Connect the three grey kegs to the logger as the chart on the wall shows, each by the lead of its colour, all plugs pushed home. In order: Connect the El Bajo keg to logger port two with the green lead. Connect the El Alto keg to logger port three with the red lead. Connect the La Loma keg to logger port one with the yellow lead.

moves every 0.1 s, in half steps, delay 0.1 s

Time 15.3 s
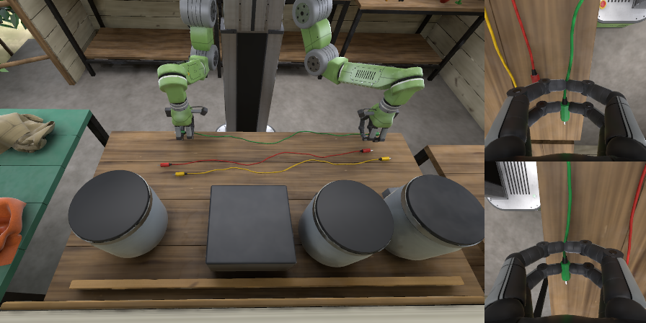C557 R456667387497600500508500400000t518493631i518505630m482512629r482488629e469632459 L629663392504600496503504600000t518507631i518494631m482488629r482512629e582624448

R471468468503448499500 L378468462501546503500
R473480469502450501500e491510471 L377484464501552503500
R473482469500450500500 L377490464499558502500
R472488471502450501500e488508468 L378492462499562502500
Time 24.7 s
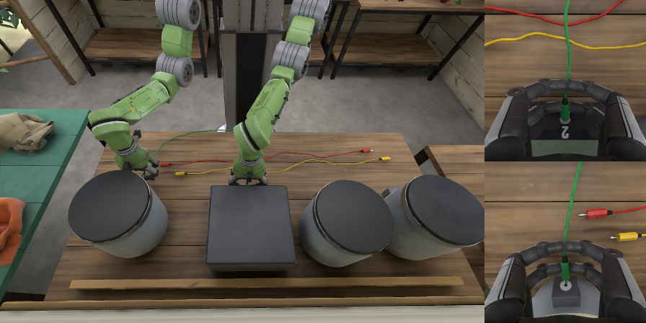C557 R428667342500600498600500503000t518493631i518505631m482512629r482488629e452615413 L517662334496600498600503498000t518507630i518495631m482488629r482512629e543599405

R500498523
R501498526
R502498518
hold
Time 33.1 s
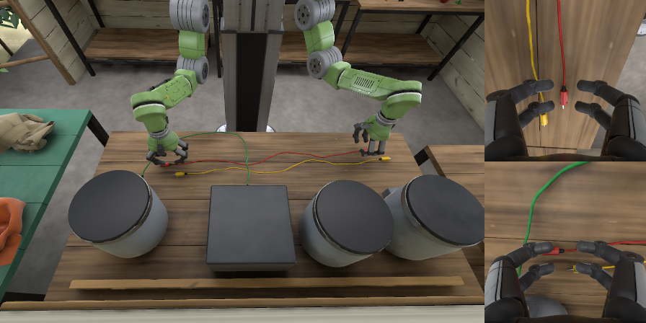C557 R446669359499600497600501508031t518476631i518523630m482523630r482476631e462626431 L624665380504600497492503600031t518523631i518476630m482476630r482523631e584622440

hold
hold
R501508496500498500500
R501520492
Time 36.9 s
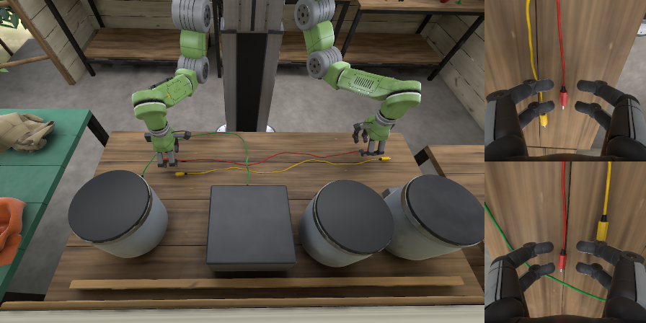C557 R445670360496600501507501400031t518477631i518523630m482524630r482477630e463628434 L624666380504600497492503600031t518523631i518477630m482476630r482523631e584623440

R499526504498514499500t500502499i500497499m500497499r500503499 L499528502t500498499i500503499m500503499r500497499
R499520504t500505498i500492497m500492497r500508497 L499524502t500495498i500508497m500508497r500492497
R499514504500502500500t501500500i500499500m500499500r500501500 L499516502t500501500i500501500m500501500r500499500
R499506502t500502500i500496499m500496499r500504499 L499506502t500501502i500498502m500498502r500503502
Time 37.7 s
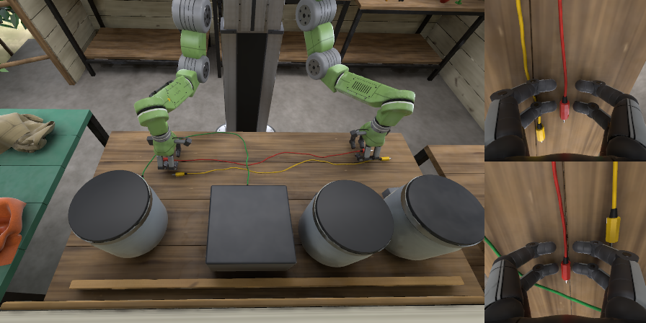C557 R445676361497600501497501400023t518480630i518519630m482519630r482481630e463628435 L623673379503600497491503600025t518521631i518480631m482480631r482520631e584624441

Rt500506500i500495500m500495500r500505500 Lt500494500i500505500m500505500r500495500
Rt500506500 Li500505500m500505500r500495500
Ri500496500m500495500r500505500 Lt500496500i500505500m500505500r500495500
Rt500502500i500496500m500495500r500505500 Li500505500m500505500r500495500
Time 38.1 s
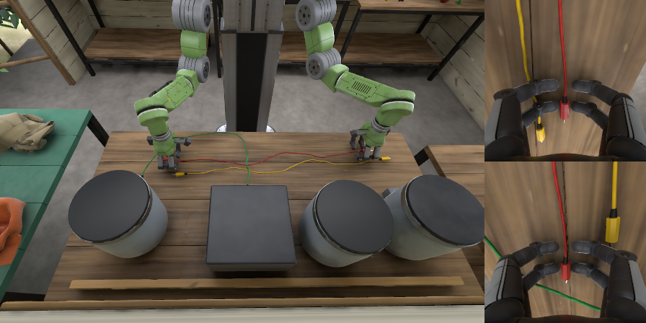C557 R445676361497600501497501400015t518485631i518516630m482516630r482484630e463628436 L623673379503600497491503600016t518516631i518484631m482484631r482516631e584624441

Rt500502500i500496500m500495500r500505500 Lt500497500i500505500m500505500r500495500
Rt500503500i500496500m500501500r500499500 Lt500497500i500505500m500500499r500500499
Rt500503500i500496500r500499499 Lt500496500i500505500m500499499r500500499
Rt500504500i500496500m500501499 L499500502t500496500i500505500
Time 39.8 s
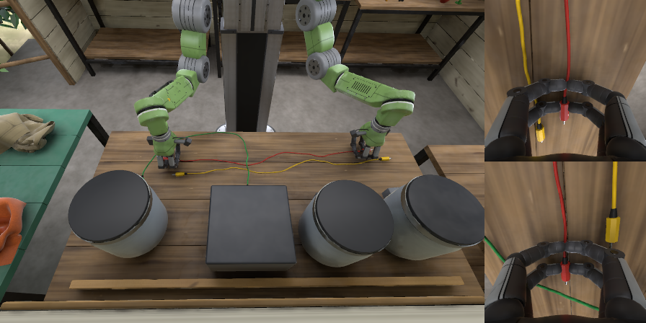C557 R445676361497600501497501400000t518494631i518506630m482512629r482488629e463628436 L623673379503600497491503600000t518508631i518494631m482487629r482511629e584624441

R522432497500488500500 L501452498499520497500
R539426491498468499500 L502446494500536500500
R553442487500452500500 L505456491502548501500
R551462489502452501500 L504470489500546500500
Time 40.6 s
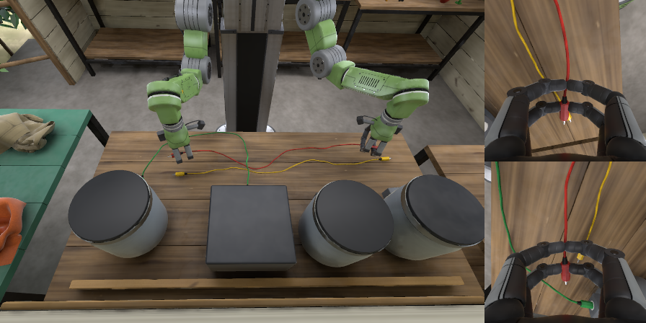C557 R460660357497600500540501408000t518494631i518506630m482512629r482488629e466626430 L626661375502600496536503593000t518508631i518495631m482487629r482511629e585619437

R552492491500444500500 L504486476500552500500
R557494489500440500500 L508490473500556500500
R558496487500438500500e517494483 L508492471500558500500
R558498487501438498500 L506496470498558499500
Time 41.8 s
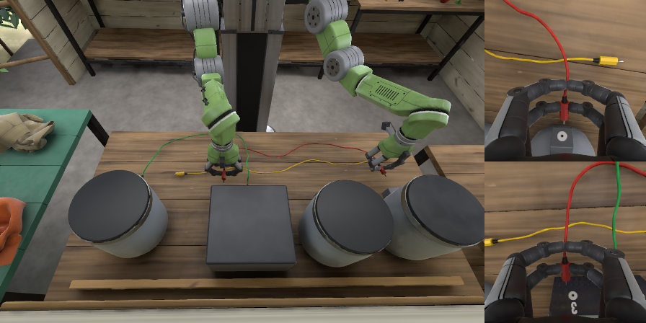C557 R496665345499600498600501500000t518494631i518506630m482512629r482488629e479620418 L632662353497600496599504510000t518508631i518495631m482487629r482511629e592611421

R506510470 L501504473498502499500
L498500487
hold
R497498503e499500497
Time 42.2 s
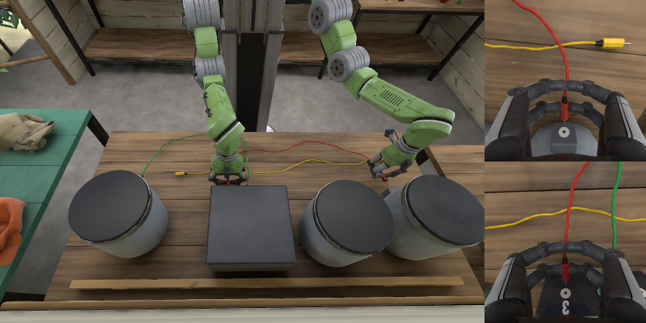C557 R498667339499600498600501500000t518494631i518506630m482512629r482488629e481616413 L633664348496600496600504507000t518508631i518495631m482487629r482511629e594608416

hold
Re499498496
hold
hold
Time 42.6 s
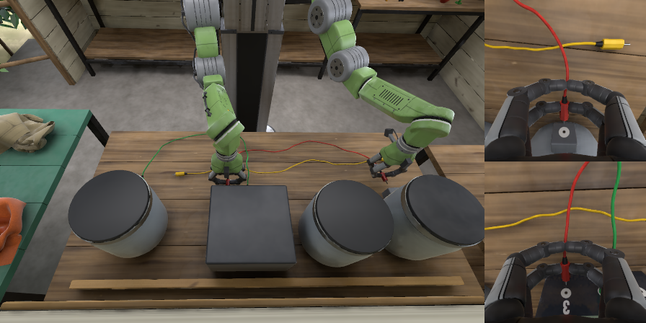C557 R498667339499600497600501500000t518494631i518506630m482512629r482488629e480616414 L633664348497600496600504507000t518508631i518495631m482487629r482511629e594608417

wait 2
Re499498496
R497498503
hold
L497496503
hold
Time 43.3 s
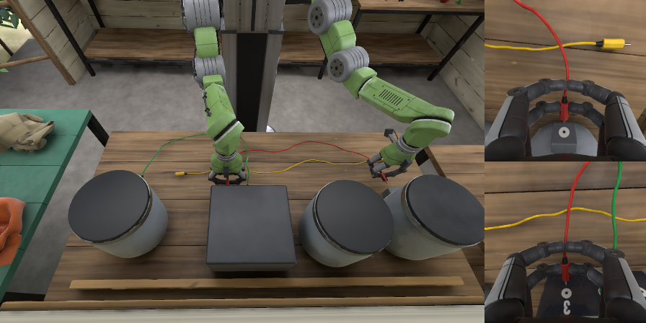C557 R498667339499600497600501500000t518494631i518506630m482512629r482488629e480616414 L633664348497600496600504507000t518508631i518495631m482487629r482511629e594608417

hold
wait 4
R499496497 L499498497
R498494493500502500500 L501498492
R499494491 L500498489
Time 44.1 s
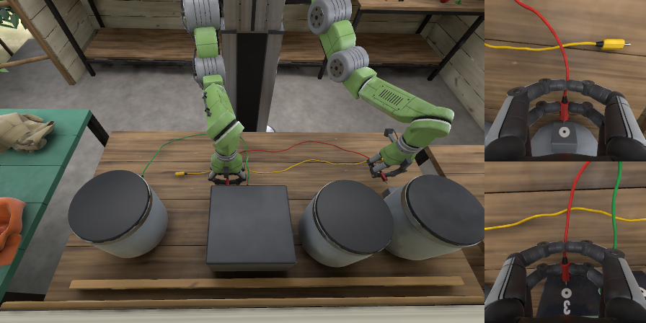C557 R498667339499600497600501500000t518494631i518506630m482512629r482488629e480616413 L633663348497600496600504507000t518508631i518495631m482487629r482511629e594608417

R499496491500502500500 L500498489
R498496493 L499498491
R498498493 L500496489
R498498493 L500496489
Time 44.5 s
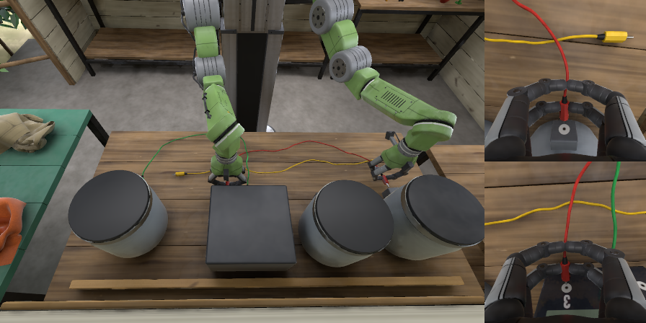C557 R498667337499600498600501498000t518494631i518506630m482512629r482488629e481614411 L633664345496600496600504507000t518508631i518495631m482487629r482511629e595607414

R496498492 L501496492
R496496492 L501496492
R497494490 L499496491
R499494491 L499492491
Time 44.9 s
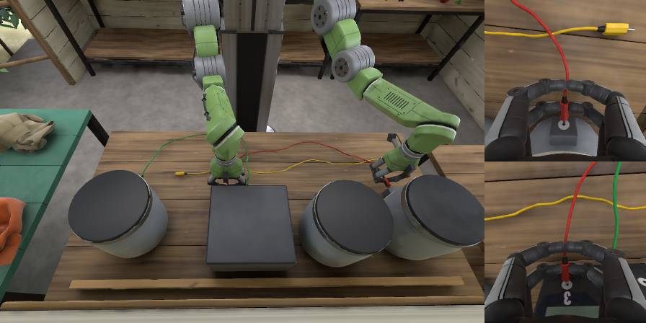C557 R498667335499600498600501498000t518494631i518506630m482512629r482488629e481613409 L634664343496600496600504507000t518508631i518495631m482487629r482511629e595605412

R497494490m500476483 L498492493
R498494489 L500492489498502499500
R497494486 L501494485
R497496486 L499496485
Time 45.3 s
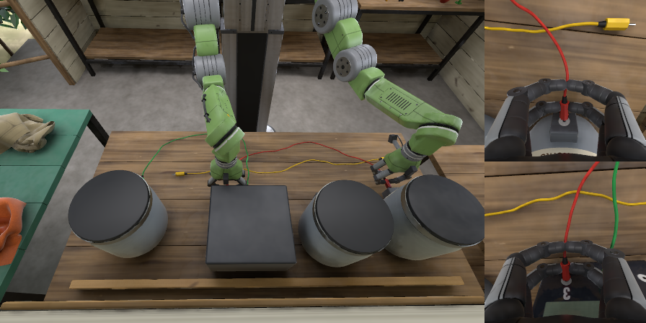C557 R498666333499600498600501499000t518494631i518506630m482512629r482488629e481611407 L634663341496600496600504507000t518508631i518495631m482487629r482511629e596603410

R497496486 L499494485
R498496482 L500492481
R497496480 L500494481
R498496482 L500494483
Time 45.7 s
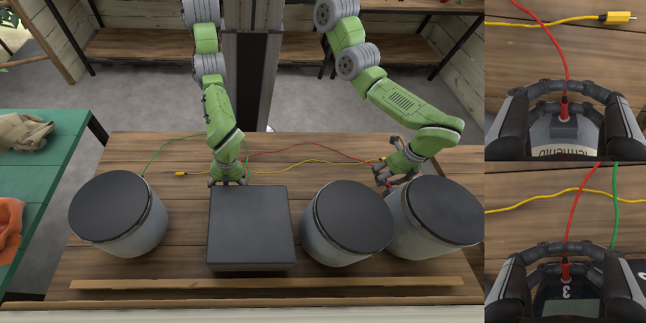C557 R498666332499600498600501498000t518494631i518506630m482512629r482488629e481610406 L634663339496600496600504507000t518508631i518495631m482487629r482511629e596601408

L500494487
R498502499500500500500 L496498499
L496498499500500500500
hold
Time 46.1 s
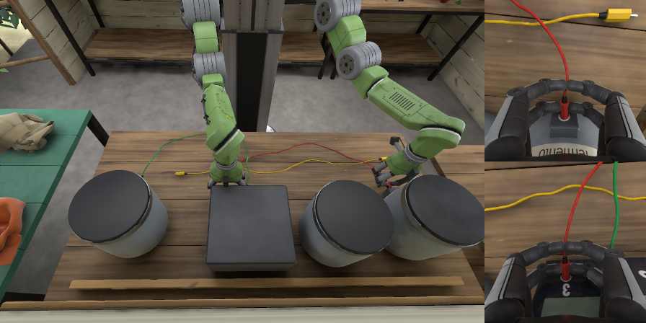C557 R498666332499600498600501498000t518494631i518506630m482512629r482488629e481609405 L634663339496600495600504507000t518508631i518495631m482487629r482511629e596601408

Lr500475483
hold
hold
R497500503 L497494503
R497500508 L497494509
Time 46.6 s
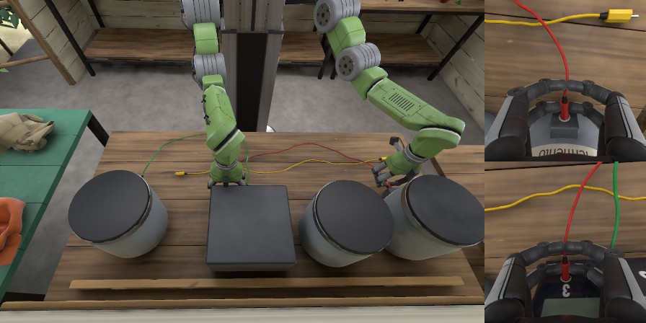C557 R498666332499600498600501498000t518494631i518506630m482512629r482488629e481610406 L634663339496600496600504507000t518508631i518495631m482488629r482511629e596601408

R497500509 L497496509
hold
hold
Ri500474479m500476484 Li500527477m500525483
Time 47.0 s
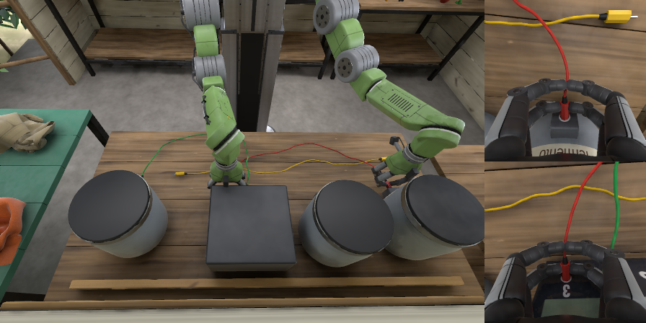C557 R498666332499600498600501498000t518494631i518506630m482512629r482488629e481611407 L634663339496600496600504507000t518508631i518495631m482488629r482511629e596603409

R497498508t500510490i500482486m500483489r500517489 L497494509t500489490i500518485m500518489r500483489
Rt500495497i500501497m500498498r500502498 Lt500504497i500499495m500502497r500498497
Rt500485500i500515500m500510501r500490501 Lt500514499i500484499m500491501r500510501
Rt500483502i500519501m500512502r500489501 Lt500515501i500481501m500489501r500512501
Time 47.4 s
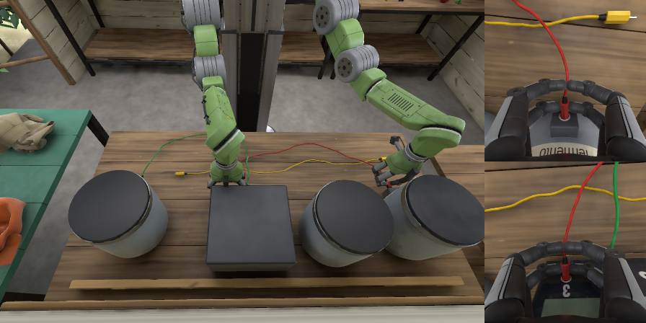C557 R498666332499600498600501498000t518493631i518506630m482512629r482488629e481611407 L634662339496600496600504507000t518508631i518495631m482487630r482512630e596603410

R497494509m500512502r500488502 L498492510t500512501i500483502m500488501r500512501
R494466523t500496500i500507501m500505501r500495501 L499468521501494498500t500504501i500493501m500495501r500506501
R488442540500506500500m500501500 L500446536501484498500t500501500m500499500r500501500
R473446550500528500500r500501500 L501448545500464500500t500499500
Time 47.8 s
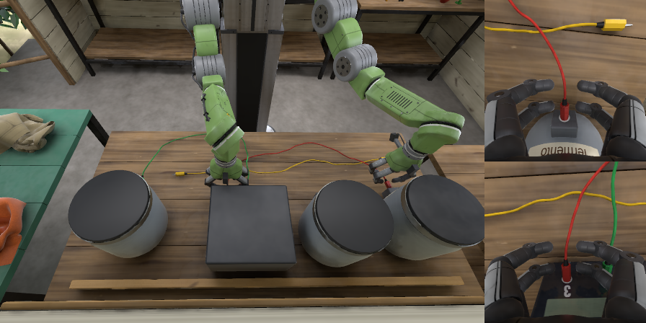C557 R498664334499600498600501498032t518476632i518524630m482524631r482476631e481612408 L634660342497600496600504508031t518524631i518476631m482476631r482524630e595604411

R458466551500550500500 L501464549500446500500
R447486540503562499500i500499500 L502480548502434501500
R445498529503566499500 L506490543502432501500
R442504519502566501500 L509498539502432501500
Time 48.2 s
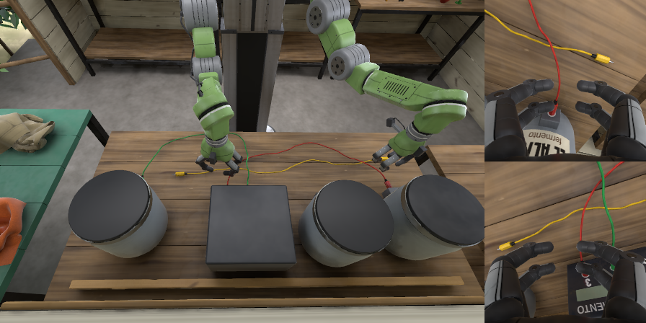C557 R491656343499600498595500469031t518477631i518524631m482524631r482477631e477618416 L634652352499600494591504541031t518523631i518476631m482476631r482524630e594608418

R444506514502566501500 L512502538502432501500
R447506511502566501500 L512506536502432501500
R448508509500564500500 L515508535502434501500
R446512508500564500500 L514514533500434500500
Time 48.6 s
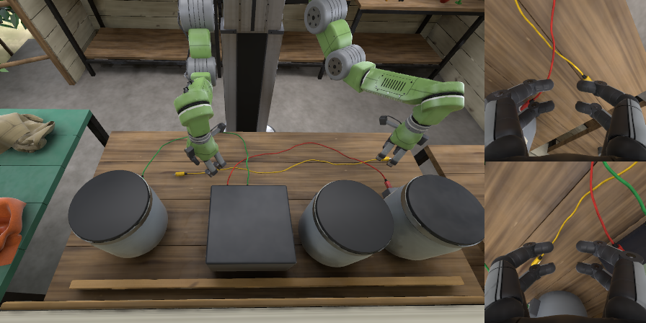C557 R479657345498600499570501428030t518477631i518523631m482524631r482477631e473620419 L636652361501600495560503580031t518523631i518476631m482476631r482524630e594611423

R445518506500564500500 L514520531500432500500
R445526506499564502500 L516528527500432500500
R445534506499560502500 L515536524502436501500
R455544507500544500500 L510542519502454501500
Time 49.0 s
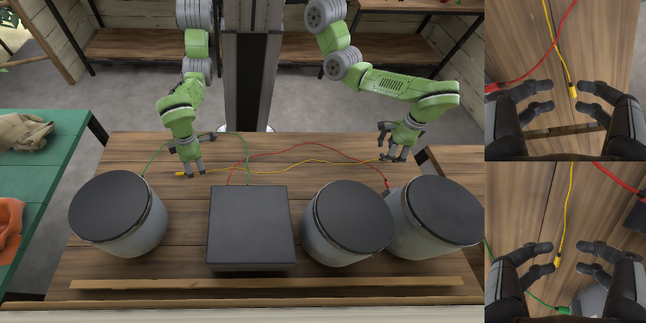C557 R469660346498600500535501406030t518477631i518523631m482524631r482477631e468621421 L637656368503600496521503598031t518523631i518476631m482476631r482524630e594615427

R470546506500524500500 L506544513500472500500
R485532505499510502500 L504528508498486499500
L501510504
hold
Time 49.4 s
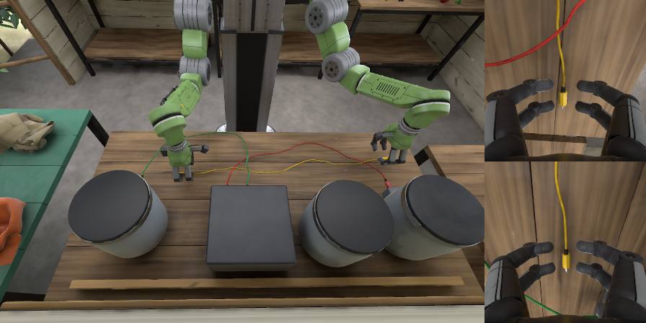C557 R461670347498600501508501400030t518477631i518523631m482524631r482477631e466623423 L638665371503600498491503600030t518523631i518476631m482476631r482524630e594617429

hold
hold
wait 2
R500498500 L499498502
L501498503
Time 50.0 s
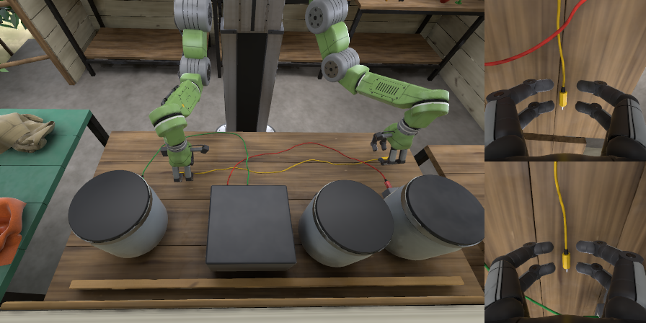C557 R461670347497600501508501400030t518477631i518523631m482524631r482477631e466623423 L638665371503600497491503600030t518523631i518476631m482476631r482524630e594617429

hold
hold
hold
R497510501t500501499i500498499m500499499r500501499 L499510497i500502499m500502499r500499499
R498520499t500504498i500493498m500494498r500506498 L499522496t500496498i500507497m500507497r500493497
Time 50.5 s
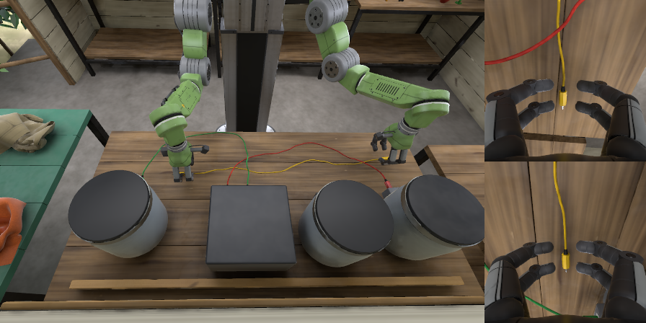C557 R461670346497600501508501400030t518477631i518523631m482524631r482477631e466623423 L639666371503600497491503600030t518523631i518476631m482476631r482524630e594617429

R498526499498498499500t500501500i500498500m500499500r500502500 L501528498t500499500i500502500m500502500r500498500
R497524501t500504499i500494498m500494498r500506498 L500526500t500496498i500507498m500506498r500493498
R497520503t500500501i500502501m500500501r500499501 L499522502t500500501i500499502m500499502r500501502
R499514502500500500500 L499514502501502498500t500499500i500503500m500503500r500497500
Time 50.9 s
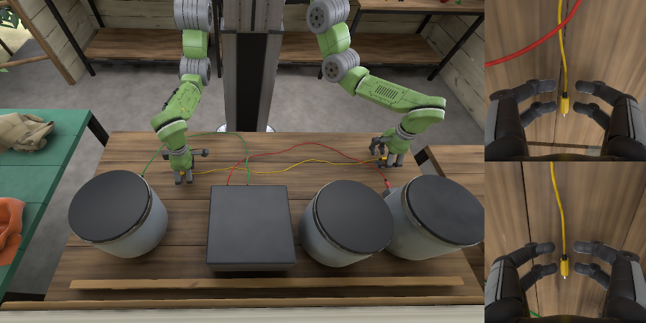C557 R461675346497600500509500400023t518479630i518519630m482520629r482480629e466623424 L639671370503600497491503600024t518520630i518481629m482481629r482519629e594618429

L499508502t500501502i500497502m500497502r500503502
L499500502500500500500t500501501
L499498502
Li500498500m500499500
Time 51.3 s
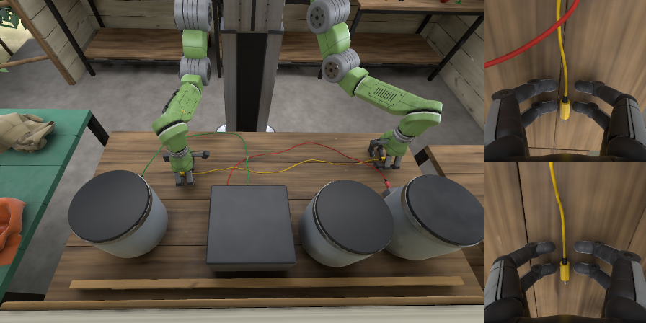C557 R461677346497600500509501400025t518479631i518520630m482520630r482480630e466623424 L639673370504600498491502600022t518520631i518481630m482481630r482519630e594618429

Rt500503500i500497500m500498500r500502500 Lt500496500i500503500m500503500r500497500
Rt500505500i500495500m500495500r500505500 Lt500494500i500505500m500505500r500495500
Lm500505500r500495500
Rt500504500i500495500m500495500r500505500 Lt500497500i500505500m500505500r500495500
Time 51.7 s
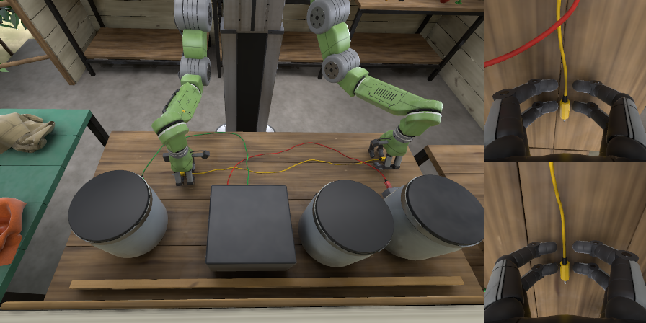C557 R461676346497600500509501400018t518483631i518517630m482517630r482482630e466623424 L639673370503600498491503600017t518516631i518483631m482483631r482517631e594618429

Ri500495500m500495500r500505500 Lt500497500i500505500m500505500r500495500
Rt500503500i500495500m500495500r500505500 Li500505500m500505500r500495500
Rt500503500i500495500m500500501r500500501 Lt500497500i500505500m500500499r500500499
Rt500504500i500495500m500501500r500499500 Lt500496500i500505500m500499500
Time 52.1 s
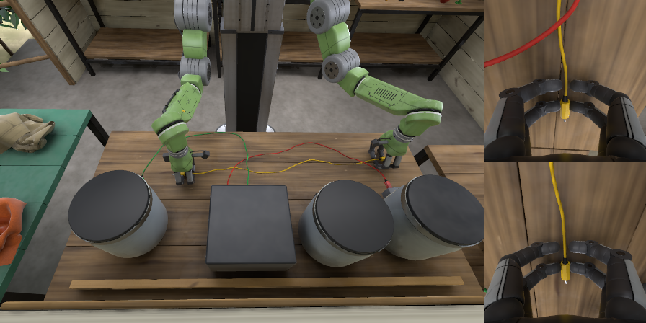C557 R461676346497600500509501400009t518487631i518512630m482514631r482486631e466623424 L639673370504600498491503600008t518513631i518489631m482486631r482514631e594618429

Rt500504500i500495500 Lt500496500i500505500
Rt500504500i500495500 Lt500496500i500505500
Rt500504500i500495500 Lt500496500i500505500
Rt500504500i500495500 Lt500495499i500506499
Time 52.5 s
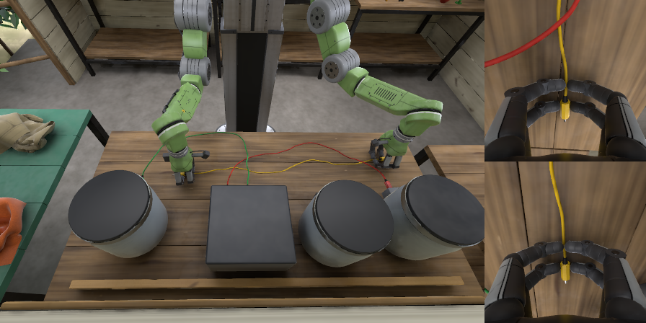C557 R461676346497600500509501400000t518491631i518507631m482515631r482485631e466623424 L639673370503600498491503600000t518509631i518493631m482485631r482515630e594618429

Rt500505499i500494499 Lt500500499i500502499m500501499
Rt500501498i500497498m500498499r500502499 Lt500493494i500512492m500512494r500489495
Rt500508494i500487491m500488494r500512494 Lt500486489i500521483m500522486r500480487
Rt500515488i500478482m500478486r500522486 Lt500481486i500527477m500527481r500474482
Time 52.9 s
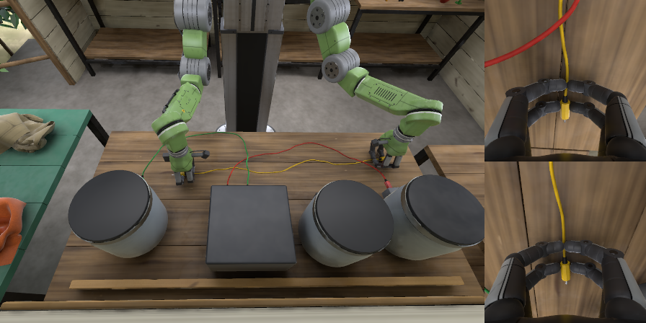C557 R461676346497600500509501400000t518491632i518506632m482514631r482485631e466623424 L639673370503600498491502600000t518508631i518494631m482487630r482513630e595618429

Rt500519485i500473477m500474481r500527481 Lm500525482
Rm500475482 Li500525479
Rr500525482
hold
R499494502 L497492501
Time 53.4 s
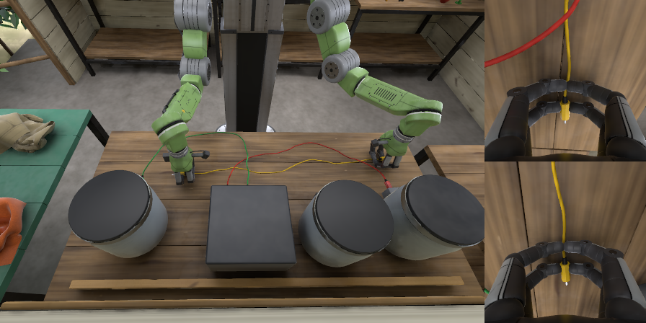C557 R461676346497600500509501400000t518492631i518505631m482511629r482488629e466623424 L639673370503600498491502600000t518507630i518495630m482488629r482512629e594618429

R508466503m500476483 L487462500500502500500
R523434502500494500500 L471430498498508499500
R548424503500474500500 L443424494498528499500
R571434504500454500500 L421436490500548500500
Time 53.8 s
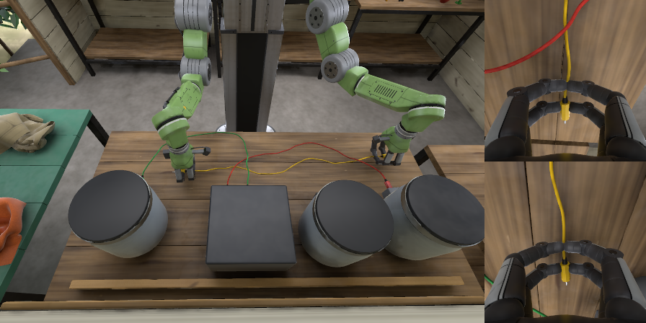C557 R463670346497600500511500401000t518492631i518505631m482511629r482488629e467623423 L637666370504600497493503600000t518507630i518495630m482488629r482512629e593618429

R583454507500442500500 L413454488502560501500
R585470507503440499500 L416468486502564501500
R583480507503438499500 L416482485502564501500
R578486507501440498500 L418490485502564501500
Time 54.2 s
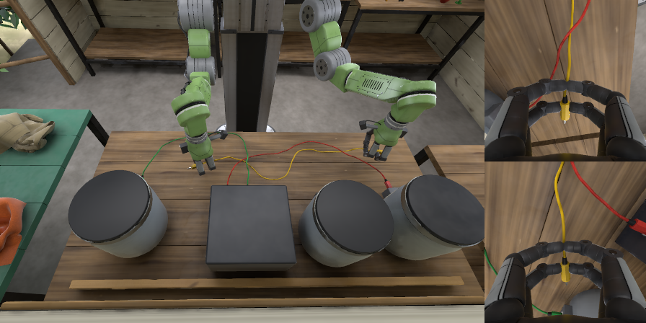C557 R479660347497600499546500411000t518492631i518505631m482511629r482488629e473622421 L621656367503600495532503595000t518507630i518495630m482488629r482512629e586618430

R576492508500440500500 L422494487501564503500
R574494508500440500500 L424496485499564502500
R575494504501440498500 L425498484499564502500
R576496502501440498500r500525482 L425500484500562500500i500526479m500525482
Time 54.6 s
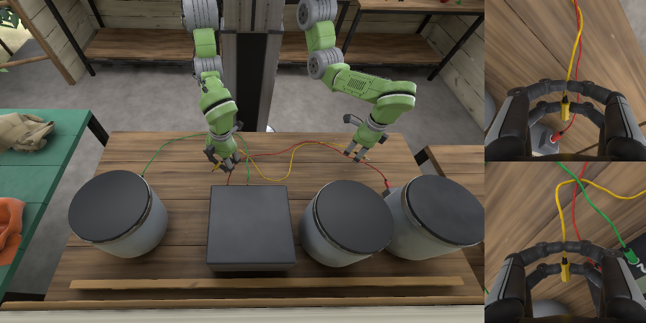C557 R496658349497600498580501440000t518492631i518505631m482511629r482488629e479620420 L607654362501600495571503570000t518507630i518495630m482488629r482512629e580617430

R580502501500440500500 L422502480500562500500
R587506500500440500500 L415506478499562502500
R591514495499448497500 L411514474499558502500
R591520488499456497500 L412522468499550502500
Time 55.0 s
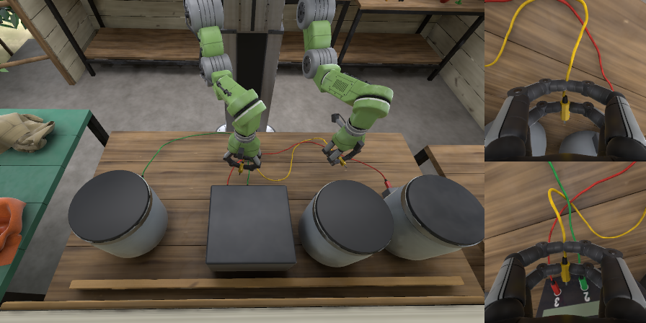C557 R513659349498600498598502480000t518492631i518504630m482511629r482488629e486618418 L591655357498600495595503531000t518507631i518496630m482488629r482512629e575617429

R575528480499474497500 L425526460499530502500t501482486
R553532470 L442528455
R527526467 L466522458
R509514469 L485514465
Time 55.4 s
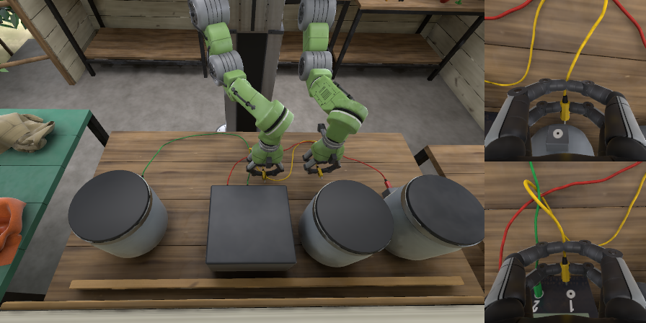C557 R528663346499600499600501501000t518492631i518504630m482511629r482488629e494612412 L577660349497600497600503507000t518507631i518495631m482488629r482512629e570616423

R500504483 L499506480
R497500497 L499500496
hold
L499496504498500499500
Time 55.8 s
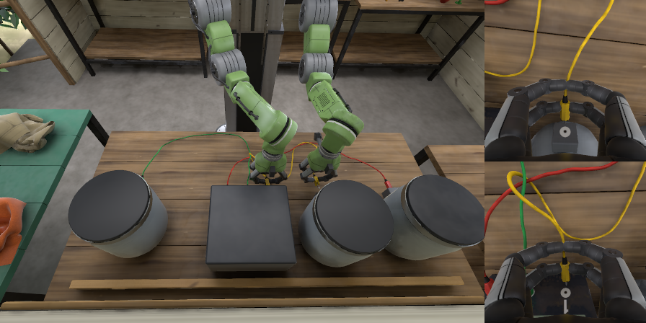C557 R531667340500600498600500501000t518492631i518504630m482511629r482488629e495609409 L574663342496600497600504508000t518507631i518495631m482488629r482512629e569614419

hold
hold
hold
hold
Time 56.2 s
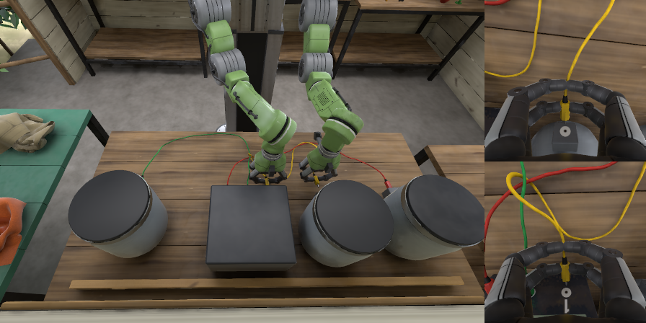C557 R531667341500600498600500500000t518492631i518504630m482511629r482488629e495609409 L574663343497600496600504508000t518507631i518495631m482488629r482512629e569615419

hold
hold
L499498502
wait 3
Lm500526482
hold
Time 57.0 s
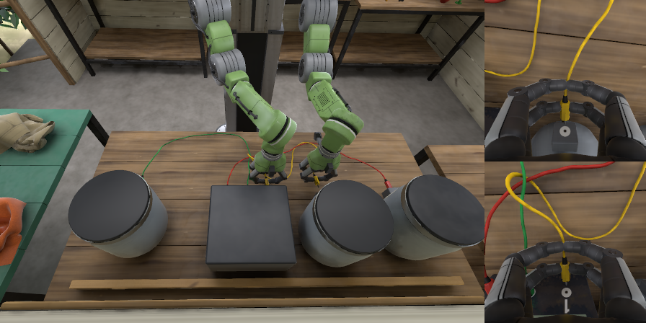C557 R531667341500600498600500500000t518492631i518504630m482511629r482488629e495609409 L574663343497600496600504508000t518507631i518495631m482488629r482512629e569615419

hold
hold
hold
hold
hold
hold
hold
hold
Li500527477
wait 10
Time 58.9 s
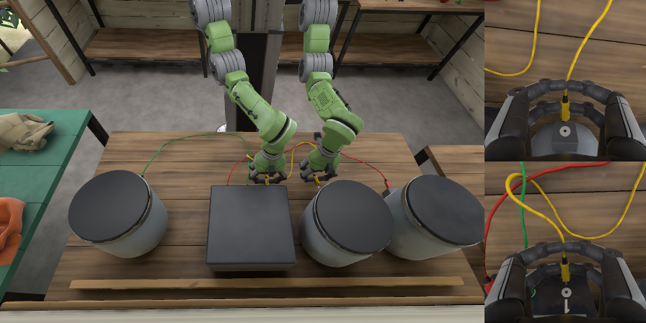C557 R530667341500600498600500500000t518492631i518504630m482511629r482488629e495609409 L574663343497600496600504508000t518507631i518495631m482488629r482512629e569615419

hold
hold
hold
hold
Lr500475483
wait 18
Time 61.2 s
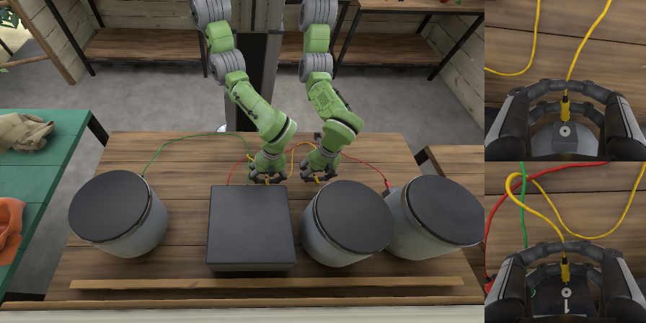C557 R531667341500600498600500500000t518492631i518504631m482511629r482488629e495609409 L574663343497600496600504508000t518507631i518495631m482488629r482512629e569615419

hold
hold
hold
hold
hold
hold
hold
hold
hold
hold
hold
hold
hold
hold
hold
hold
hold
hold
Lt500481485
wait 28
R499498502 L499498502
R499498497 L501500496
R499500491500502500500 L501500492
